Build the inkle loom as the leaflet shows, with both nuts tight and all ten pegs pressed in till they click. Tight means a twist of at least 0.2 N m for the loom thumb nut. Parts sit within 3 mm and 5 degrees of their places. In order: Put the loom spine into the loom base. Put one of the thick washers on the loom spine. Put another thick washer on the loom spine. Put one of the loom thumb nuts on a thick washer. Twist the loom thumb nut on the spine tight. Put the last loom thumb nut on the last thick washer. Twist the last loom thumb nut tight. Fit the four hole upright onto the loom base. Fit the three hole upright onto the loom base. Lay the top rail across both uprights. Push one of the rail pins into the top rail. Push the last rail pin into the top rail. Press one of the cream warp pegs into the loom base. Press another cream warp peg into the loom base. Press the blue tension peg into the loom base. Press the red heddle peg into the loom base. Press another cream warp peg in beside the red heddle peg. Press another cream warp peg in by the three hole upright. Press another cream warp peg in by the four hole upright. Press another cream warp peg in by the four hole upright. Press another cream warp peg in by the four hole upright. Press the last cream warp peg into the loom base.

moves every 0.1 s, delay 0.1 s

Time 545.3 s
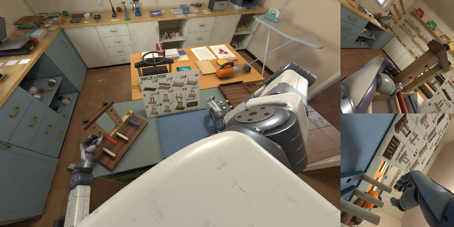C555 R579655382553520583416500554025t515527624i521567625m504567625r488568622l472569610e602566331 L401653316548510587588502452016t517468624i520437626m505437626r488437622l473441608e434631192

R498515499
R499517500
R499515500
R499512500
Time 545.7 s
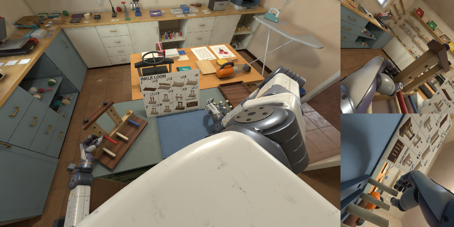C555 R579661382553520583416500554025t515527624i521567625m504567625r488568622l472569610e599570333 L401653316548510587588502452016t517468624i520437626m505437626r488437622l473441608e434631191

R499508500
Re496502503
hold
hold
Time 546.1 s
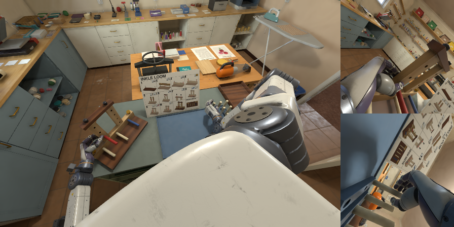C555 R579663381553519583416500554025t515527624i521567625m504567625r488568622l472569610e597573333 L401653316548510587588502452016t517468624i520437626m505437626r488437622l473441608e434631191

R499501501
R499501501
Rt500509500i500495500m500490500r500495500l500494500
hold
Rt500504500i500495500m501496500r500495500l500494500
Rt500499500i500495500r500495500l501495499
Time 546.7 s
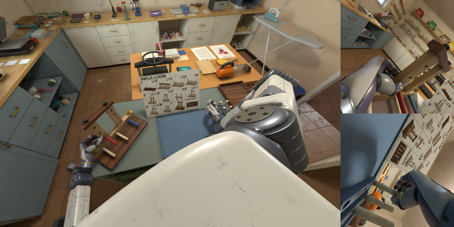C555 R579663381553520583416500554014t515532624i521563626m503560625r488564622l472565610e597573334 L401653316548510587588502452016t517468624i520437626m505437626r488437622l473441608e434631191

Rt500501500i500499500m500499500r500493500l500494500
Rt501512496i500495498m500495499r500493500
Rt503524491i500490496m500492498l500497500
Rt503528488i499487494m501491496
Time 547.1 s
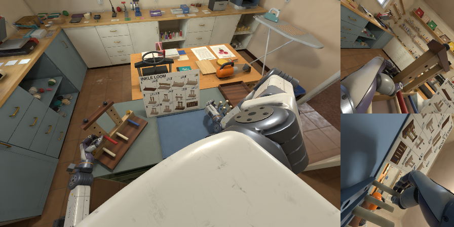C555 R579663381553520583416500554012t515533624i521561625m504560626r488557622l472558610e597573334 L401653316548510587588502452016t517468624i520437626m505437626r488437622l473441608e434631191

Rt503525490i499487495
R499500501t502523491
R499498501
R499494501t502522492i500488496
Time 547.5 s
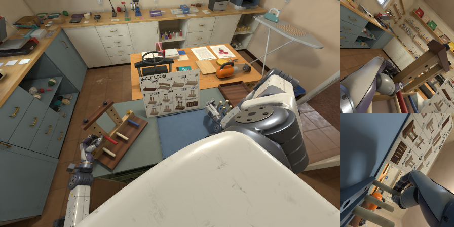C555 R579663381553520583416500554010t515536624i521560625m505560626r488555622l472557609e597573334 L401653316548510587588502452016t517468624i520437626m505437626r488437622l473441608e434631191

R499489501t502521492m500491496
R498485501t502520492
R494480499499502501500t502518493i499489496m500491496
R486478495498504504500t501517493
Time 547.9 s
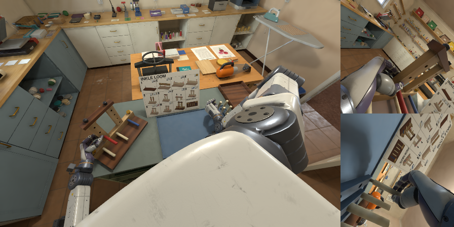C555 R579659381553520583416500554010t515536624i521561625m504560626r488555622l472557609e599570333 L401653316548510587588502452016t517468624i520437626m505437626r488437622l473441608e434631191

R469482487494509509500t501517494i499490496
R452488480491514514500
R441492476488518516500
R437494473487520517500e476516517
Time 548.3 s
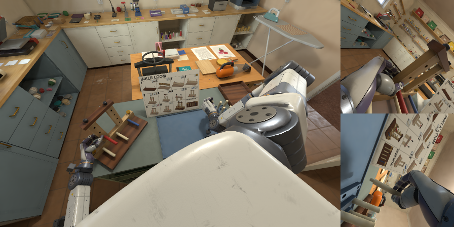C555 R571653377557529577421496561010t516535624i521561625m504560625r488555622l472557609e600566332 L401653316548510587588502452016t517468624i520437626m505437626r488437622l473441608e433631192

R439495472487520518500t501519493i500489497e469519519
R438495472488519518500
R439495472488519518500
R439494471487520518500
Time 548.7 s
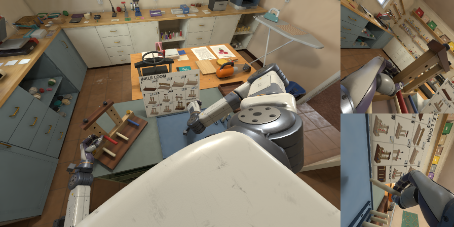C555 R547651365564556552442491581010t515535624i521561625m504560625r488555622l472557609e590573339 L401653316548510587588502452016t517468624i520437626m505437626r488437622l473441608e434631191

R440494472487520518500e459523513
R441494473487520518500t501517494i499490497e458521511
R440495474487520518500e458522507
R441496474487519518500e459523503
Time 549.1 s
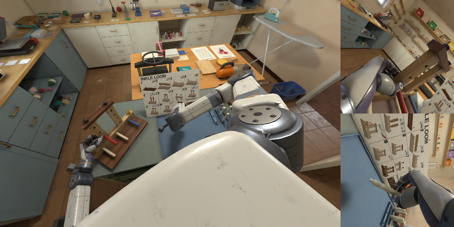C555 R520649350556581520471496596010t515535624i522560625m504560625r488555622l472557609e574582344 L401653316548510587588502452016t517468624i520437626m505437626r488437622l473441608e434631191

R441497474487519518500t501516495i499491497m500492497e460524499
R442497474488519518500t501515495e461521498
R443496473487520518500e461510502
R445495473487519518500e461496508
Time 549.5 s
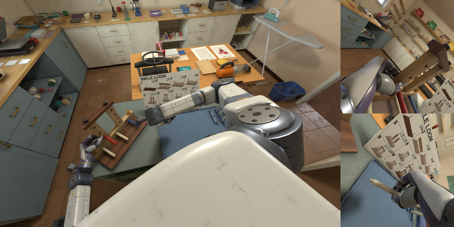C555 R496648338535593492497510599010t515535624i521560626m504560626r488555622l472557609e558592344 L401653316548510587588502452016t517468624i520437626m505437626r488437622l473441608e434631191

R444495473487519518500t500514495i500492497m501493497e461487510
R442497473488520518500e463495504
R442498473488520518500e468508495
R443498472487519518500m500493497e474518488
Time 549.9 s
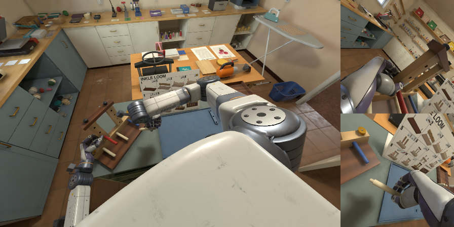C555 R472646325506595469519529594010t515535624i521560625m504560626r488555622l472557609e542590347 L401653316548510587588502452016t517468624i520437626m505437626r488437622l473441608e434631191

R443498472487519519500t500515495i499492497e476521485
R444499472487520519500t501516495e476522482
R444498474488519518500
R446497477489517516500t501516494e477524476
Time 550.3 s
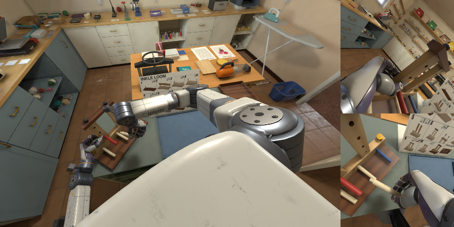C555 R451645314477587457531549582010t515535624i521560625m504560626r488555622l472557609e531598341 L401653316548510587588502452016t517468624i520437626m505437626r488437622l473441608e434631191

R456498488493512511500m500492496
R468500499496507507500
R479500506
R487501506t500517494i500490496
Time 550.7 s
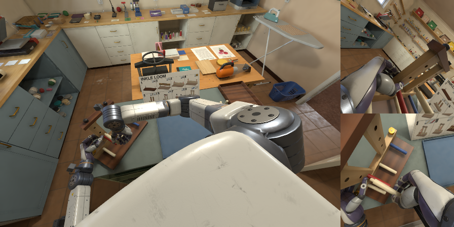C555 R430644307451574454536565567010t516535624i521561625m504559625r488555622l472557609e522604334 L401653316548510587588502452016t517468624i520437626m505437626r488437622l473441608e434631192

R493500504t500518494
hold
Rt500519493m501492496
R499501501i499490497
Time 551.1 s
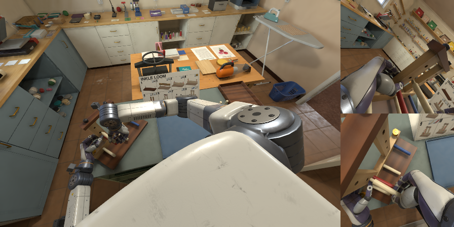C555 R426643308450573454536566566010t515535624i521560625m503559625r488555622l472557609e520604333 L401653316548510587588502452016t517468624i520437626m505437626r488437622l473441608e434631192

hold
R498502502500498500500
R497503502500495501500
R497503503500495501500
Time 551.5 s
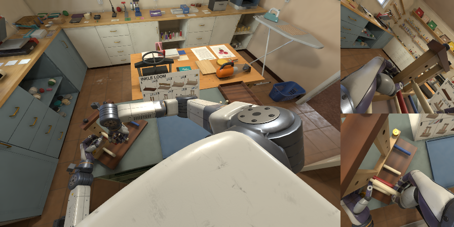C555 R426644308451573453535566567010t515535624i521560625m504560625r488555622l472557609e520604333 L401653316548510587588502452016t517468624i520437626m505437626r488437622l473441608e434631192

hold
hold
Rt500518494
hold
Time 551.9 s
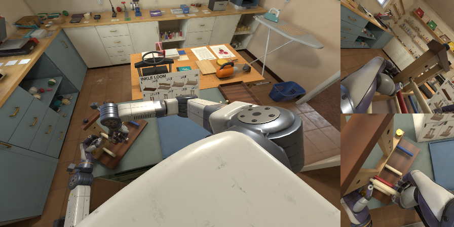C555 R426644308452573451531566568010t515535624i521560625m504560625r488555622l472557609e520603334 L401653316548510587588502452016t517468624i520437626m505437626r488437622l473441608e434631192

hold
R499501501501500500500
R499500501
R498500502t500516494i499491497
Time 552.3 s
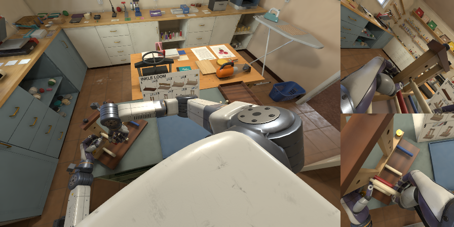C555 R426644308452573452531566569010t515535624i521560625m504560625r488555622l472557609e520603333 L401653316548510587588502452016t517468624i520437626m505437626r488437622l473441608e434631192

R497500502
R496501503
R496501503
R496501503
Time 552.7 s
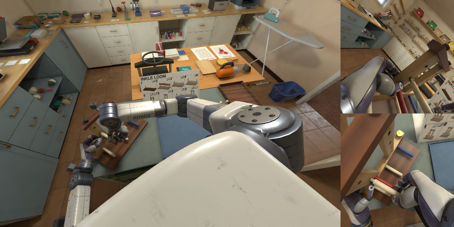C555 R425644309452573452531565569010t515535624i520560625m504559625r488555622l472557609e520603333 L401653316548510587588502452016t517468624i520437626m505437626r488437622l473441608e434631192

R496501502500500501500
Rt500517494 L501508499
hold
R497500502
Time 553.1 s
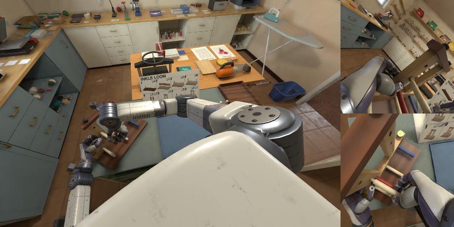C555 R424644309451573452531566569010t515535624i520560625m504559625r488555622l472557609e519603333 L401653316548510587588502452016t517468624i520437626m505437626r488437622l473441608e434631192

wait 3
R498501501
R499501501501499501500
hold
R499500501501499502500
R499500501500499502500
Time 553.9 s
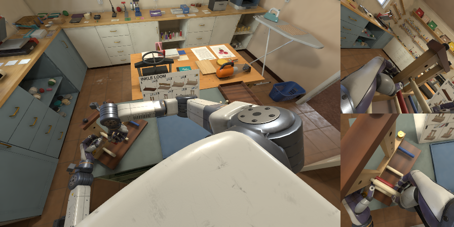C555 R425644309451573452530565570010t515535624i520560625m504559625r488555622l472557609e520603333 L401653316548510587588502452016t517468624i520437626m505437626r488437622l473441608e434631192

hold
R498501501501498501500
hold
hold
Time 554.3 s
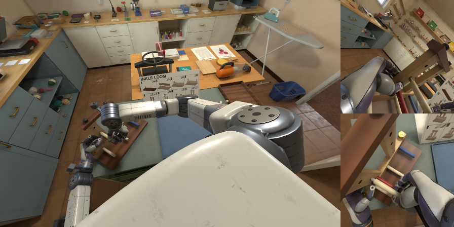C555 R425644309451572452528566570010t515535624i520561625m504559625r488555622l472557609e521604334 L401653316548510587588502452016t517468624i520437626m505437626r488437622l473441608e434631191

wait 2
R499500501
hold
R500501501
hold
Rm501493497r500499499
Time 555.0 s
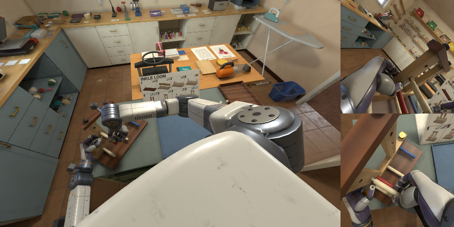C555 R425644309451572452527565571010t515535624i520560625m504559625r488555622l472557609e521604334 L401653316548510587588502452016t517468624i520437626m505437626r488437622l473441608e434631191

hold
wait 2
R498500502
hold
R497500502
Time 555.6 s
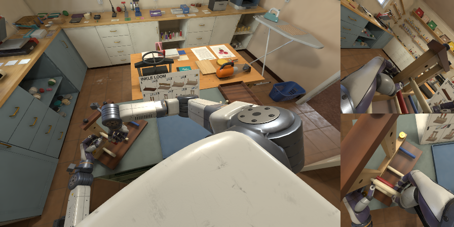C555 R425644309451573452527565571010t515535624i520560625m505559625r487554621l472557609e521604334 L401653316548510587588502452016t517468624i520437626m505437626r488437622l473441608e434631191

R497500502
R497500502
hold
hold
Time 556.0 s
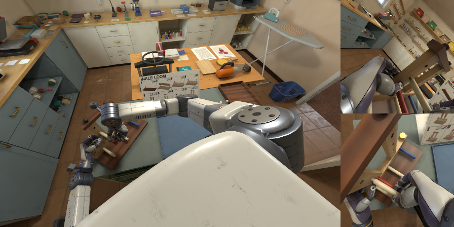C555 R424644310451573452527565571010t515535624i520560625m505559625r487554621l472557609e521603334 L401653316548510587588502452016t517468624i520437626m505437626r488437622l473441608e434631191

R496500501500501500500
R495500502499502500500
R494501502
R494501503
hold
